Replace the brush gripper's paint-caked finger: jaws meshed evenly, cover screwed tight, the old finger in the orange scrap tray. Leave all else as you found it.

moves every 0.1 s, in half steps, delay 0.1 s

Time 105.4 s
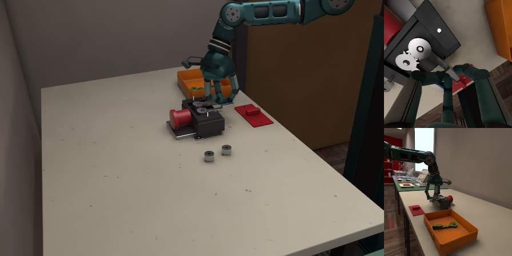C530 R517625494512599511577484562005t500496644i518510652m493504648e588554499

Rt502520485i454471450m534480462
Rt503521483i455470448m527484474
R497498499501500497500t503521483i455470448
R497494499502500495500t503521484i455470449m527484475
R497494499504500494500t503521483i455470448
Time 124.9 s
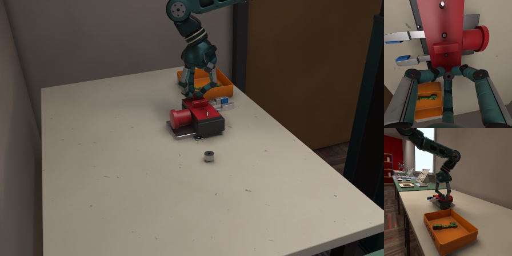C530 R497620499485599508412483543017t500484648i515509650m485508650e551535500

R497498499499612503500i456477453m544476451
R497498499499612503500i456477453m544476451
R497498499501612502500i456477453m544476451
R496498500501612502500t500533477i456477453m544476451
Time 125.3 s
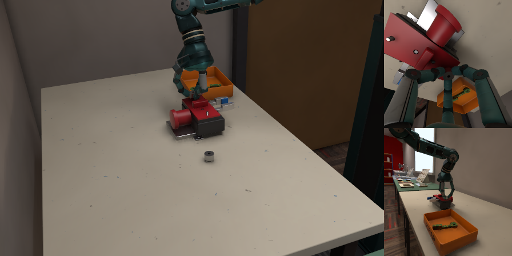C530 R496620498496599516472483594017t500484648i515509650m485508650e557540502

R496498501501612502500i456477453m544476451
R498498501501610502500i456477453m544476451
R498498501502610499500i456477453m544476451
R499498503502610499500i456477453m544477451
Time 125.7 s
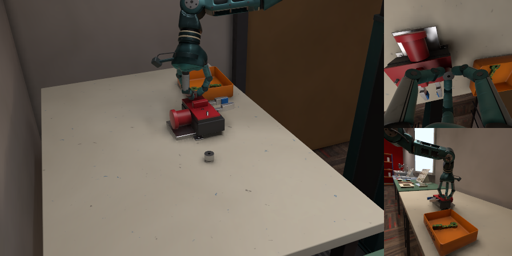C530 R496620498509599514549483585017t500484649i515509650m485508650e564544501

R499498503503612501500i456477453m544477451
R499498503503610501500t500532477i456477453m544477450
R501496502500580500500i456477453m544477450
R500496500500536500500i456477452m544477450
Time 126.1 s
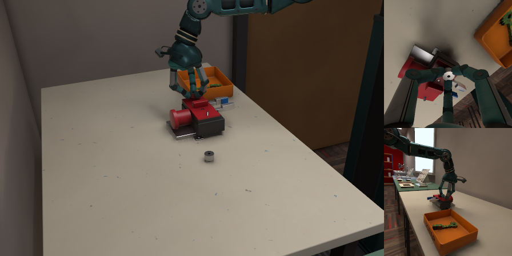C530 R496620498516599504594483531017t500484648i515509650m485508650e568547500

Ri456477452m544477450
Rt500532478i456477453m544477450
Rt500529481i458478459m542478457
Rt500514493i477489486m523488485
R500494500501498497500t500499500i499500500m501500500
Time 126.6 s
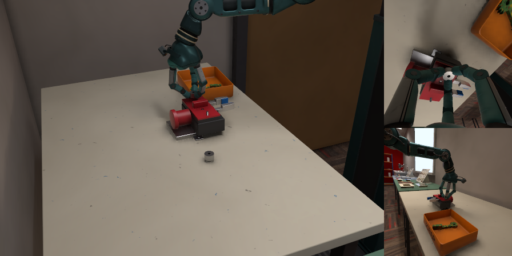C530 R496620498516599504595484527017t500484649i515509650m485508650e568547500

R500494500501494497500i501500500m499500500
R500496500502490499500t500499499m499500499
R502496499500460500500t500499500i501500499m499500499
R504496499499420498500t500497500i502501499m498501499
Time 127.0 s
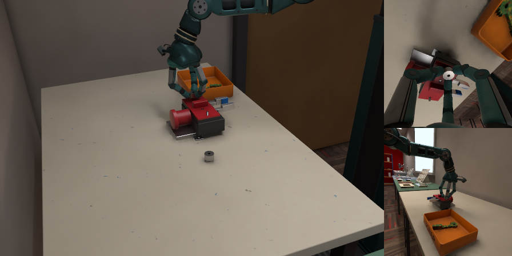C530 R496619499516599506593483534023t500482649i517510651m483510651e568547500

R504498499499396498500t500489502i508505500m491505501
R504500499500390500500t500486502i509505501m491505501
R502502499500390500500t500491503i507504502
R500500500500390500500t500497502m497502501
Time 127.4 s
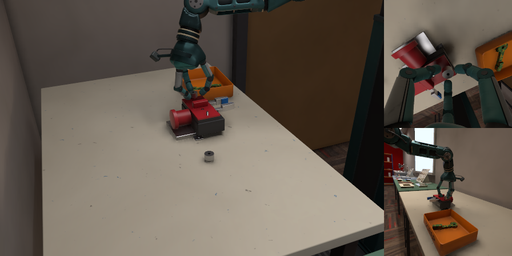C530 R497619498508598516545482587042t500470651i524514651m475514652e564544501

R502500499499390498500
R503500501499390498500
R501500502499390498500
R501498502498390501500
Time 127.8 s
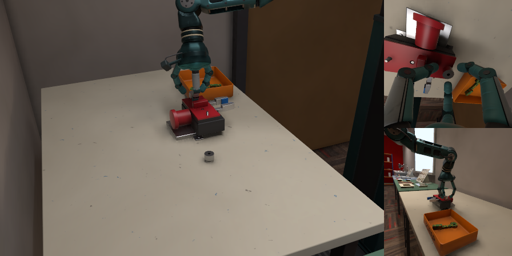C530 R497619499494598517468482593045t500469652i526515652m473515652e556539502

R502498499500390500500
R503500501500390500500
R500500500499390498500
R501500502501390497500
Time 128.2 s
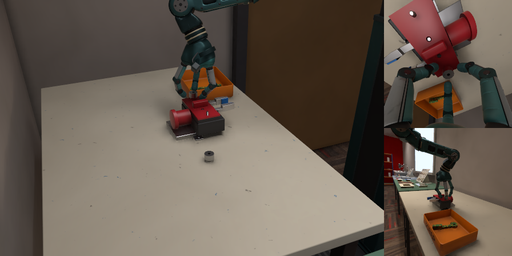C530 R497619499483598507411482541045t500469652i526515652m473515652e552535500

R498498501502390499500
R500500500500388500500
R500500500500388500500
R501500502500390500500
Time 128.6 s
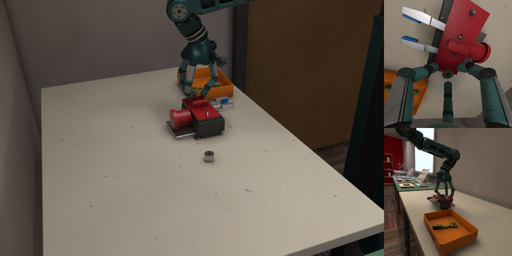C530 R496619499484598493409482463045t500469652i526515652m473515652e552536497

R498498501500390500500
R498500501502390499500
R498500501503390501500
R499500498501390502500
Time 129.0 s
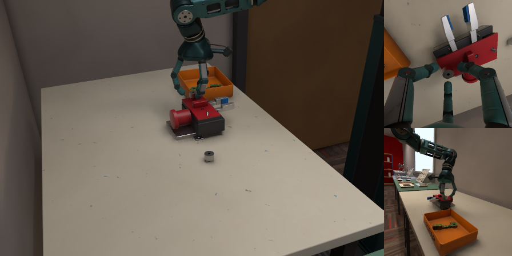C530 R496619499494598484464483408045t500469652i526515652m473515652e557540496

R499500498500390500500
R498500501500390500500
R498500501500390500500
R500502500501390502500
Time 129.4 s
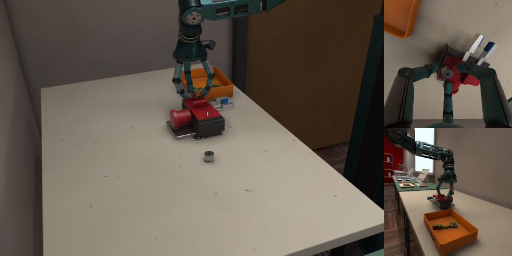C530 R496618499508598484542482411045t500469652i527515652m473515652e564544496

R499502498499392503500
R501502497498392501500
R500502500501422502500
R498502501501466502500
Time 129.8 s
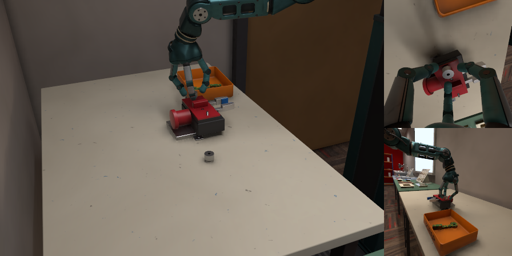C530 R496619498517598494592482466045t500469652i526515652m473515652e568547498

R500500500500492500500
hold
Rt500501500i499500500m501500500
Rt500507500i494497500m505497500
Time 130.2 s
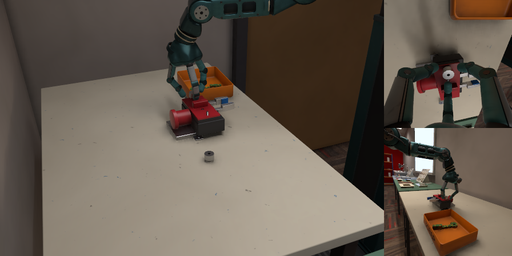C530 R496619499517598495595483473045t500469652i526515652m473515652e568547498

Rt500512500i490494500m510494500
R501502502500506500500t500511500i490494500m510494500
R501502502500512500500t500508497i490494496m510494496
R500500500500540500500t500522488i473484482m527484482
